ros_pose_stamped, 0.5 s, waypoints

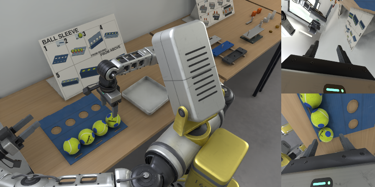R 405 5 105, 0 0 -100, 98 -21 0, 71. L 520 275 170, -5 -97 23, 93 -12 -34, 60. Base. Camera -110 495 899, 42 -57 -70, -77 -64 6
right_pose: {position: {x: 0.4047, y: 0.0051, z: 0.1046}, orientation: {x: 0.779, y: 0.627, z: -0.001, w: 0.000}}
right_gripper: {position: 0.0715}
left_pose: {position: {x: 0.5199, y: 0.2748, z: 0.1702}, orientation: {x: 0.367, y: 0.502, z: -0.654, w: 0.431}}
left_gripper: {position: 0.0600}
base: {forward: 0.0000, left: 0.0000, turn_left: 0.000}

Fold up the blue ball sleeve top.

right_pose: {position: {x: 0.4378, y: 0.0194, z: 0.1060}, orientation: {x: 0.873, y: 0.488, z: 0.001, w: -0.003}}
left_pose: {position: {x: 0.5199, y: 0.2748, z: 0.1703}, orientation: {x: 0.367, y: 0.502, z: -0.654, w: 0.431}}
base: {forward: -0.0001, left: 0.0000, turn_left: 0.000}
